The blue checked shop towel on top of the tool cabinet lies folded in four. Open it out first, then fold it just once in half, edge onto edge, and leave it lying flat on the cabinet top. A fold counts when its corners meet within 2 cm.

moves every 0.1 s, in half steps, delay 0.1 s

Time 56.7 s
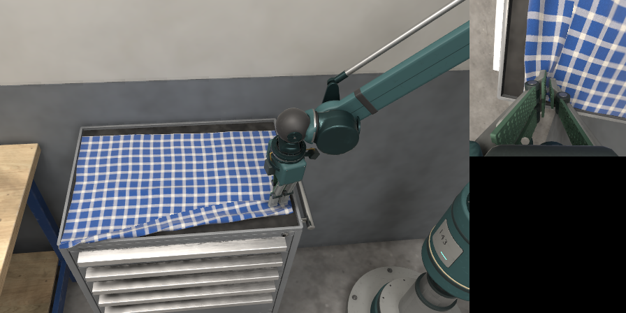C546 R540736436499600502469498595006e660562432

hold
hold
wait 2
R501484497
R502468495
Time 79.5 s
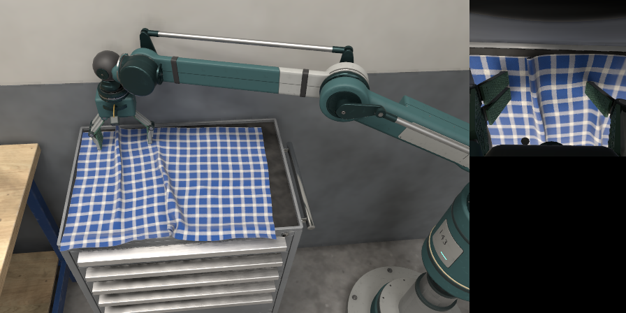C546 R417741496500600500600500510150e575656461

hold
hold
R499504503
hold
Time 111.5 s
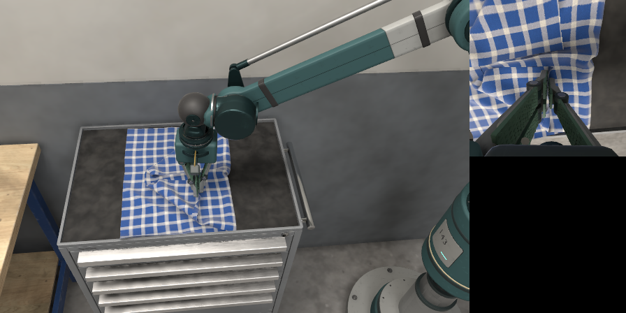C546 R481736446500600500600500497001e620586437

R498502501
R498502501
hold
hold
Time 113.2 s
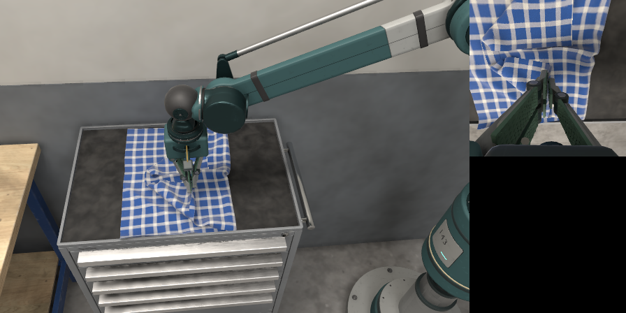C546 R475724441504600504599495514001e618587433

R470486468510466493500
R470490468510466493500
R469494467510466493500
R470496468510468493500
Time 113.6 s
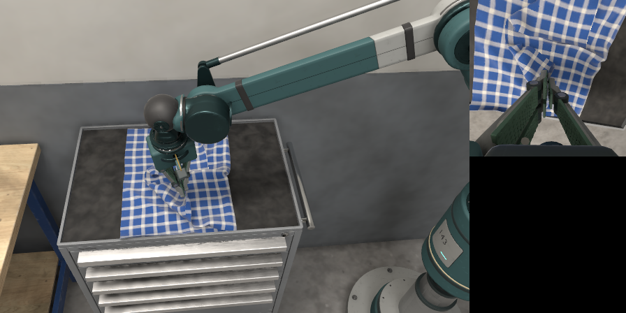C546 R468722434508599513591487539001e612592428

R469500467510468493500
R469500467510466493500
R469500467510466493500
R469502467508466494500
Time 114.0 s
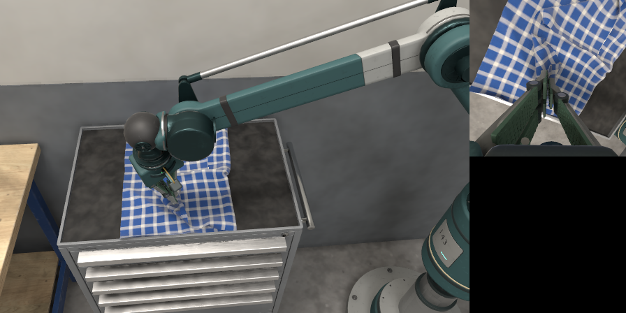C546 R461722427510597522578478559001e605599422

R472500467508466494500
R472502467510466493500
R471504466510466493500
R469504467510466493500
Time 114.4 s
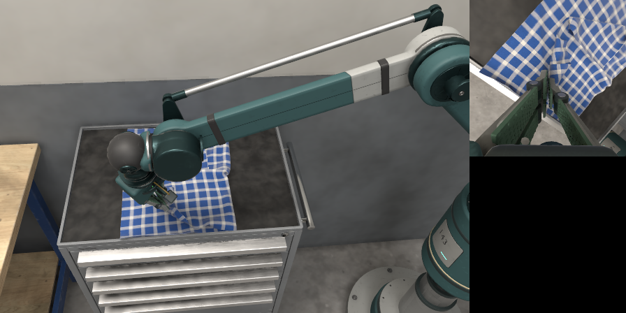C546 R454722419510595531558469575001e600606416

R470504468510466493500
R470508468509466495500
R472510467509466495500
R473510469510466493500
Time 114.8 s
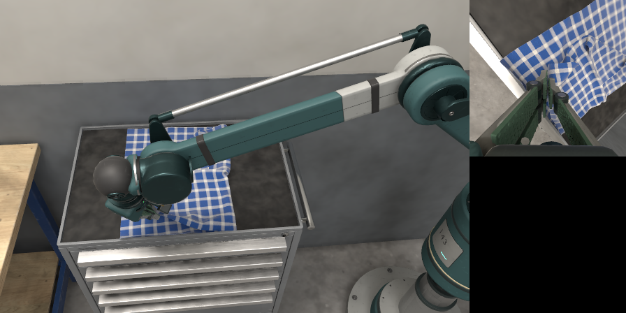C546 R448723412506592539535461585001e596612410

R473516469510466493500
R474520468508466494500
R476522472508466494500
R478524475508466494500
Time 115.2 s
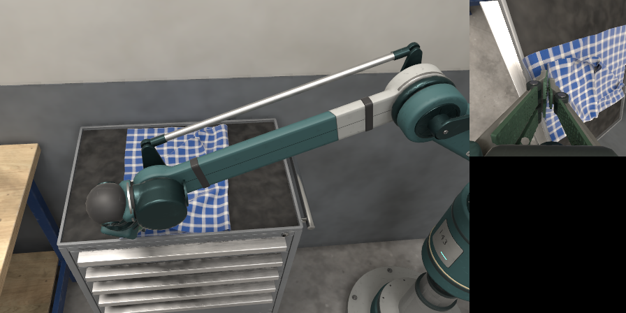C546 R442727406501589546509454588001e593618404

R481522476508470494500
R484520482507476496500
R491514491504486498500
hold
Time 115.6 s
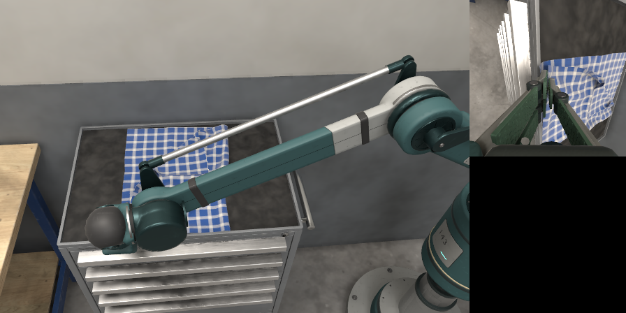C546 R439731402496586550493450586001e592621401

hold
hold
hold
hold
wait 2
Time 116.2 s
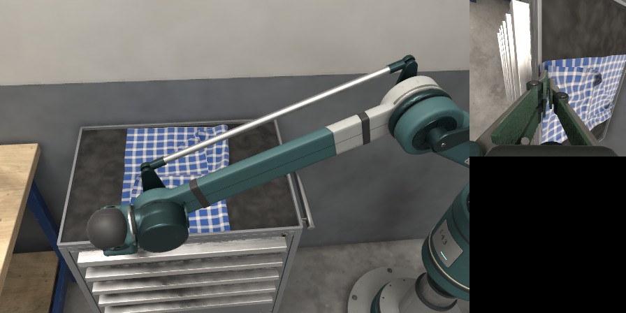C546 R439732402495586550492450586001e592621401

R500502500500500500518
hold
R500502500
hold
hold
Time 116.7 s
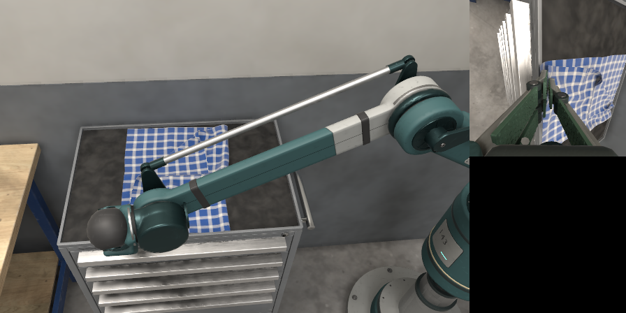C546 R439732402495586550492450586010e592621401

hold
hold
hold
R501492484
R503480467
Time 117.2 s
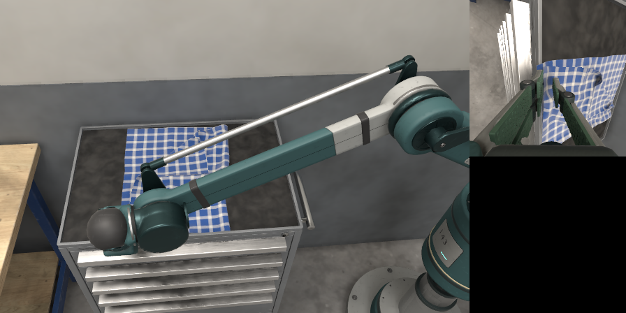C546 R439731401495587550492450586019e592621400

R504462464
R503444476502500499500
R505428493
R510422511498502501503
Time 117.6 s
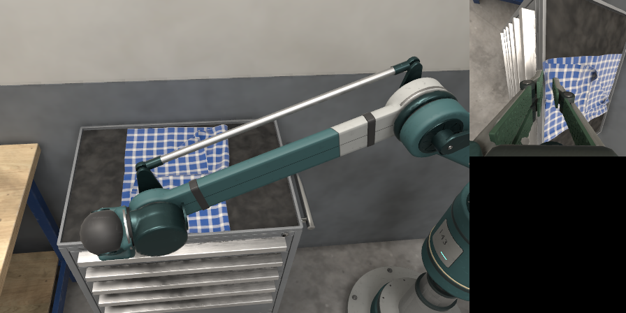C546 R440719395496586551492449586020e594618398

R519444535494518505500
R528474553491534509507
R538500573488544511500
R548508583486550512503
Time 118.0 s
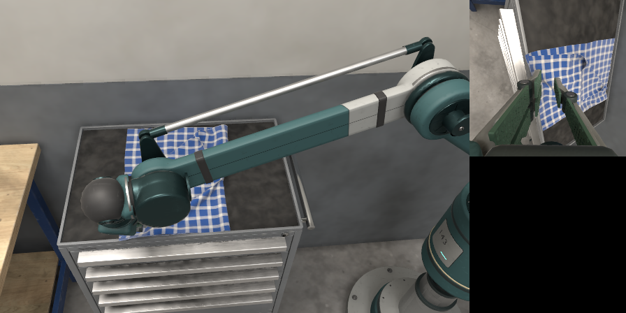C546 R446712406501589545514455588026e599610406

R550512591483552511500
R549512589483552511504
R550510591485550510500
R548510588484550508503
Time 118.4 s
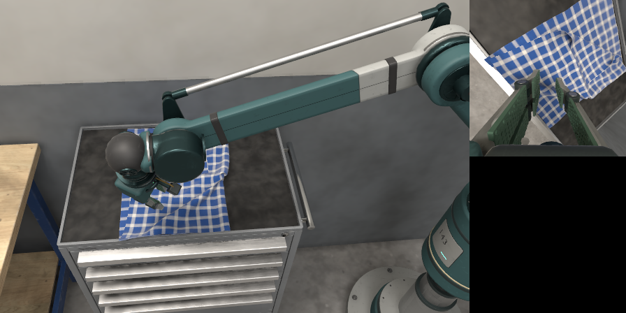C546 R457715426506594533551469580034e606600418

R547512590482552509500
R547512590483552511504
R550512591485550510500
R549510589485550510503
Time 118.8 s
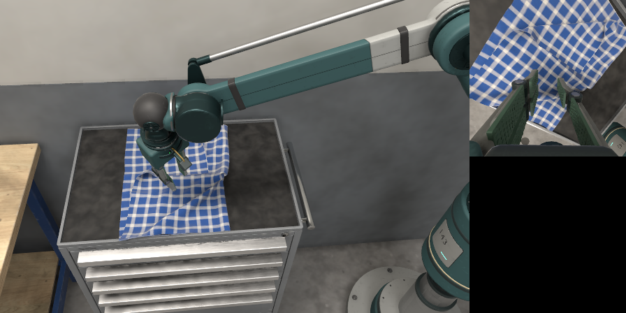C546 R466717443508598520578482560041e611593428

R546510587485550510500
R546508582487548509500
R540508572489540508500
R535508563489534508504
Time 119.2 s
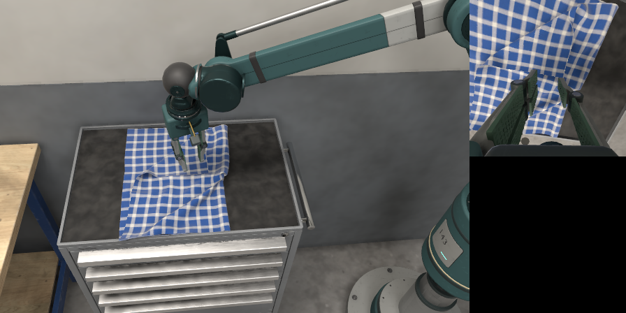C546 R476719462504600507596494529044e620586440

R527508551491528505500
R520504539495522503500
R510502519498512501500
hold
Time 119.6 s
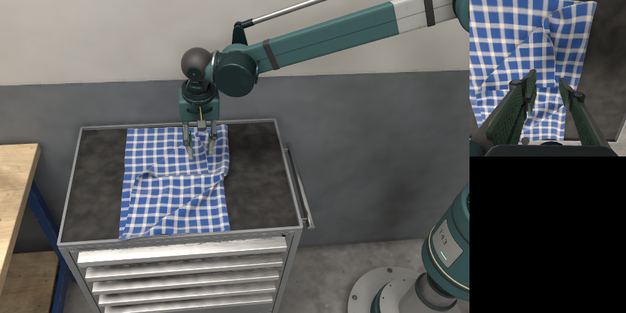C546 R482721472500600500600500510048e626582446

hold
hold
R499524498500494500503
R499550498500490500500
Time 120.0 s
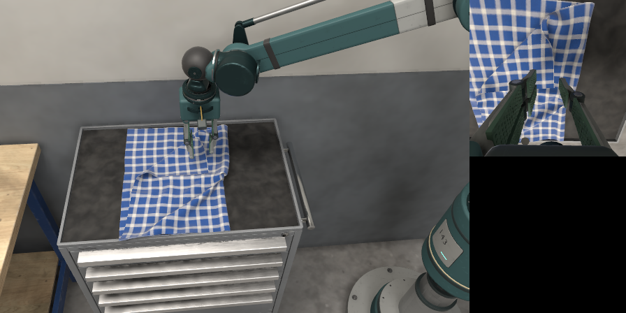C546 R482721472500600500599500510048e626582446

R497556499
R500548500500498500500
R500538500
R500528500
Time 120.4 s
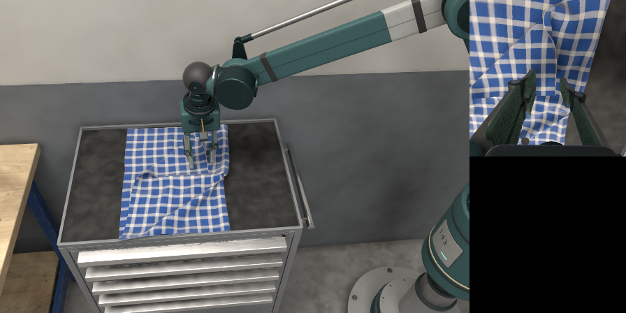C546 R482733472500600500599500514051e622585447

R500512500
hold
hold
hold
R501500497500500500486
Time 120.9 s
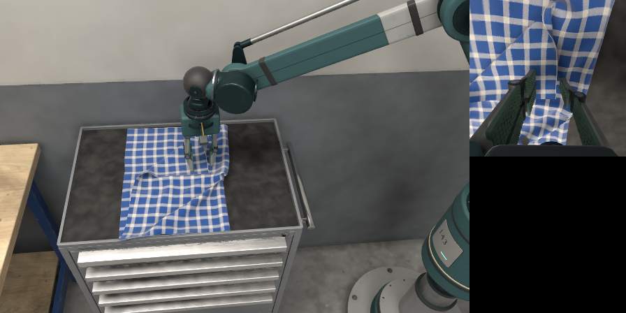C546 R482735472500600500599500514051e620586447

R499500498500500500473
R495500498
R492500497
R489502497
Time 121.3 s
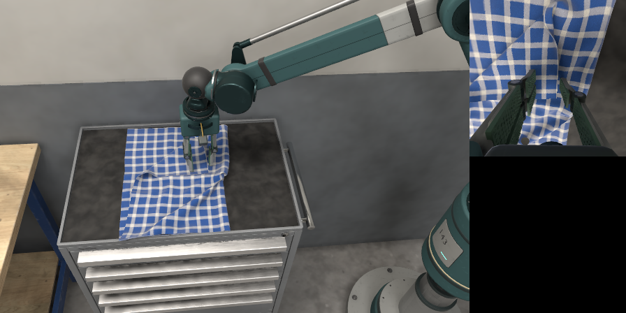C546 R481735471500600500599500514048e620587447

R487502500
R488502499
R495500498
hold
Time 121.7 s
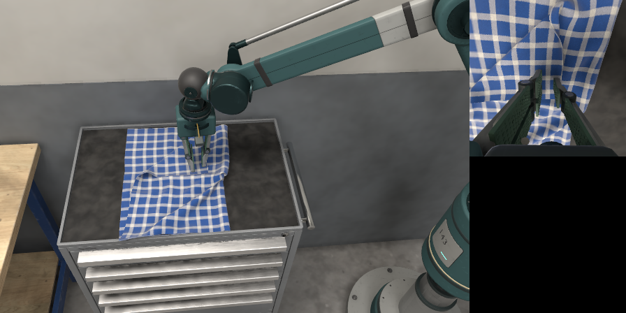C546 R479736471500600500599500514024e618588447

hold
R503498501500498500526
R505496502
R513496502
R517500502
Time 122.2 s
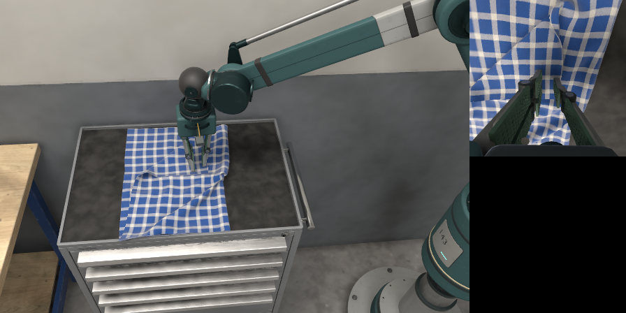C546 R480735471500600500599500515036e619587447

R513500502
R503502501
R500504500
R500504500
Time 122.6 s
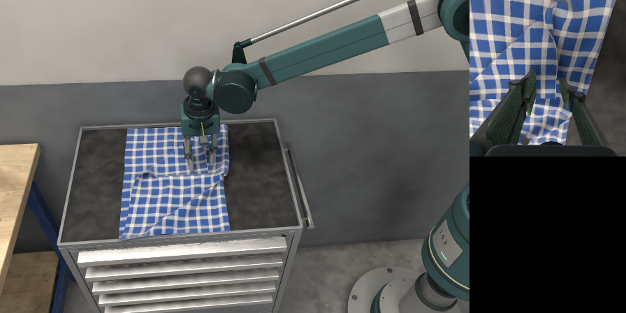C546 R482735471500600500599500515050e620587447

hold
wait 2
R500500500501502502487
R500502500501502502474
R497500499
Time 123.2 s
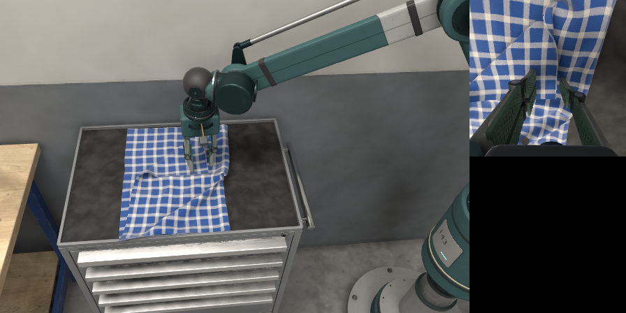C546 R481736471500600500599500514050e620587447

R493500499
R490500498
R486502499
R488502499
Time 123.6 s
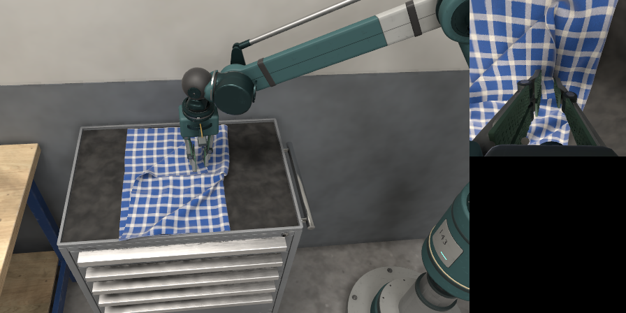C546 R480736471500600500599500514024e619588447

R493502499
R497500499
hold
hold
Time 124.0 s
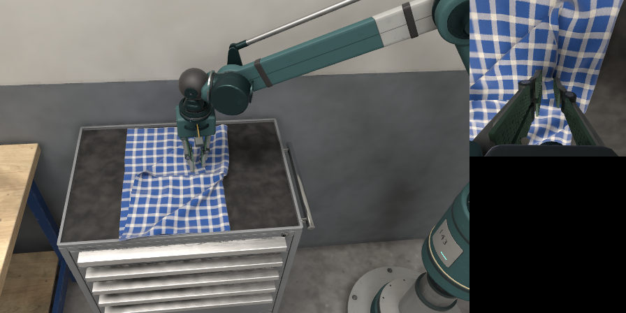C546 R478736471499600500599500514024e618588447

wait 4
R500500500500500500490
R500500500500500500490
R500502500500500500490
hold
R500500500
R500500500500500500493
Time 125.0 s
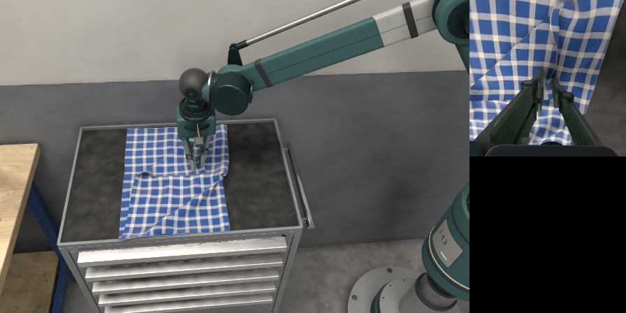C546 R479736471499600500599501514014e618588447

hold
hold
hold
hold
hold
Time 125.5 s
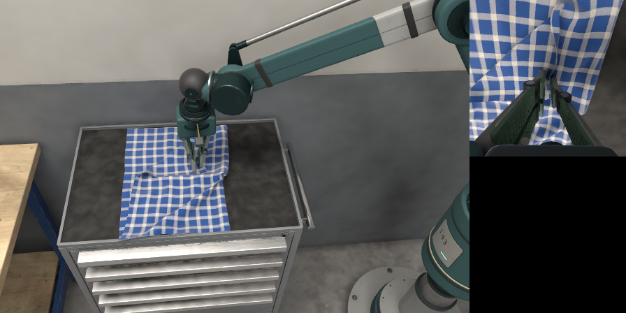C546 R479736471499600500599501514010e618588447

hold
R500500500500500500495
R500502500500500500495
hold
hold
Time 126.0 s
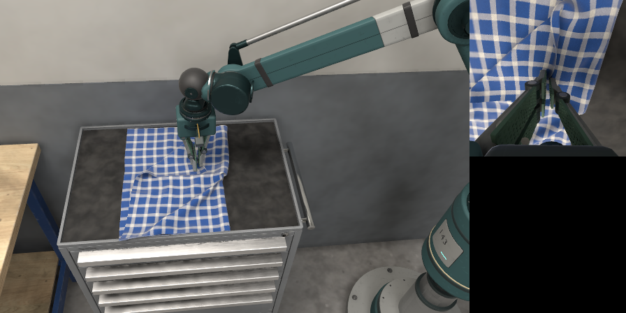C546 R479736471499600500599501514005e618588447

hold
R497504499500500500490
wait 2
R500504500
hold
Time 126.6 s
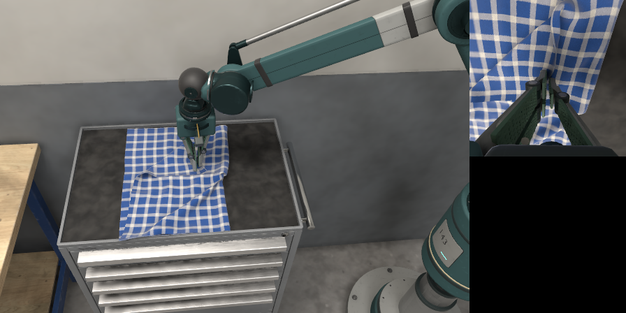C546 R478736471499600500599501514002e618588447

hold
R498506501
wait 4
R494492501
R488478504
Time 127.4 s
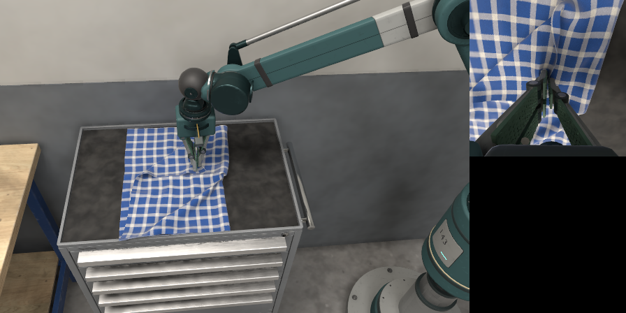C546 R478736471499600500599501514002e618588447

R488470504
R488470504500500500500
R494480501
hold
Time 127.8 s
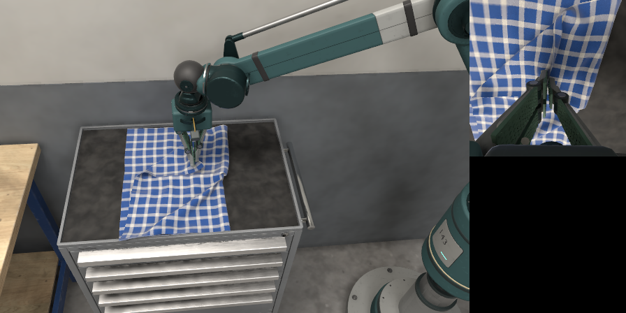C546 R476729472500600500599500514001e618588447

R500500500
hold
hold
hold
R485480510501510502500
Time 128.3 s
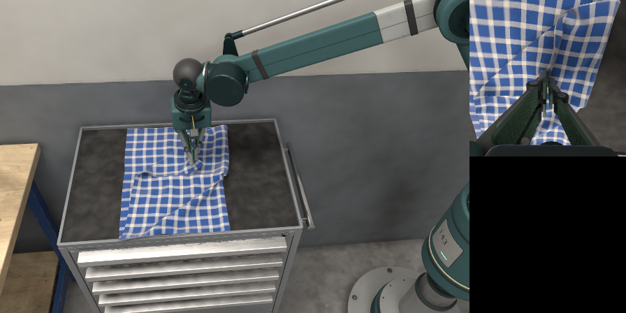C546 R475729472500600500599500514001e619588447

R472464519504520503500
R466468525504526503500
R464480526503530505500
R468488526504534507500
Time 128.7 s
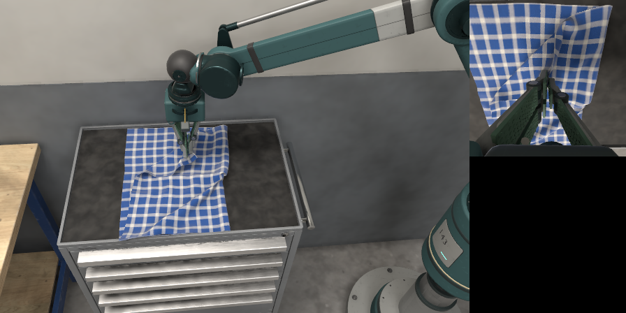C546 R470724475499600502600501501001e617589448

R473494521505534506500
R473500521506534508500
R470502520505534506500
R471500522504534507500
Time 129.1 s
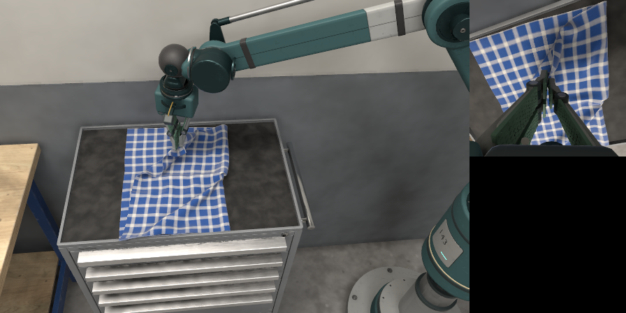C546 R464722480496600505597505475001e614592449

R469500523505536506500
R469500523505536506500
R467502519505534506500
R471500522505534506500
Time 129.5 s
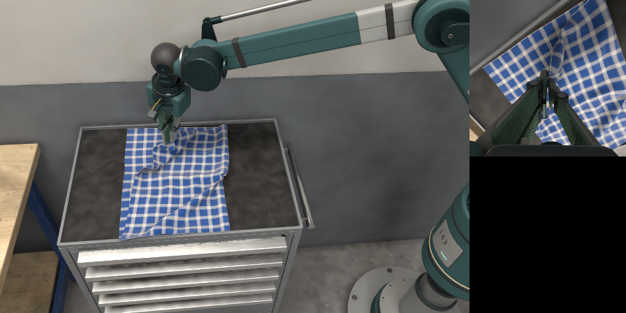C546 R456722486495599510585509447001e609597450

R472500519505534506500
R470502520505534506500
R468500521505534506500
R467500524504534507500
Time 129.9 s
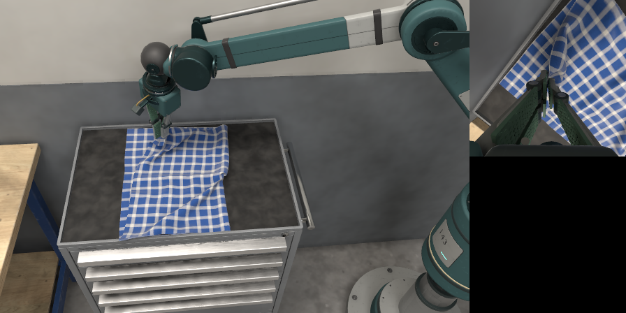C546 R449722490495599514567514427001e604603451

R467500524504534507500
R469502523505534506500
R470502520505534506500
R472502519505534506500
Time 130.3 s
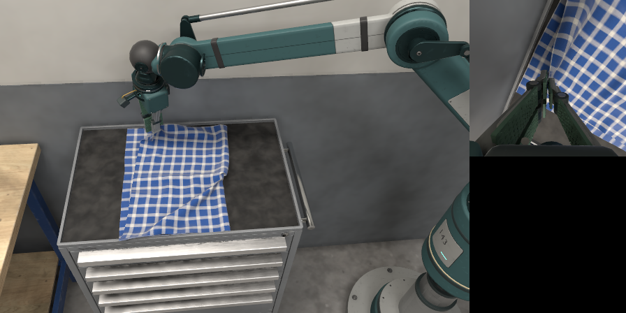C546 R442722495496598518545518413001e598610453

R470506520505532506500
R465514523505530506500
R460524528505526506500
R459530529505520504500
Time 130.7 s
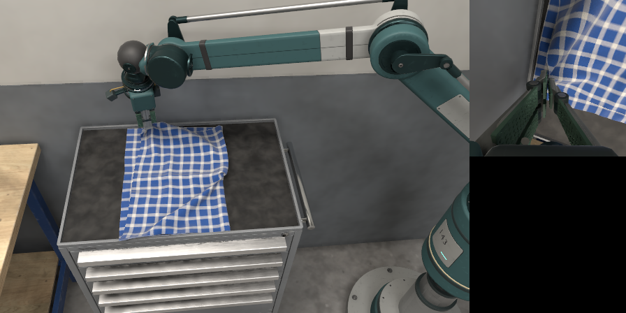C546 R436723500497598522524522405001e593617454

R462534527502514504500
R471530522502510504500
R479522516502506504500
R489512506
